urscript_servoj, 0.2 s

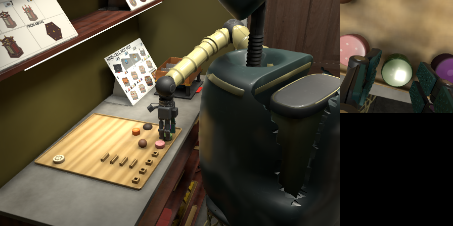R joints 101 35 69 133 -93 -73 69, 493 -34 41, 0 0 -100, 46 -89 0, 52. Torso joints 654. Base. Camera -477 794 828, 66 -58 -47, -67 -74 -3
servoj([1.7645, 0.6146, 1.2010, 2.3185, -1.6272, -1.2765, 1.2051])
rq_move(136)
set_torso([0.654])
set_base([0.000, 0.000, 0.0000])

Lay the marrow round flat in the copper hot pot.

servoj([1.7588, 0.6216, 1.2046, 2.3219, -1.6356, -1.2732, 1.2045])
rq_move(168)
set_base([0.000, 0.000, 0.0001])
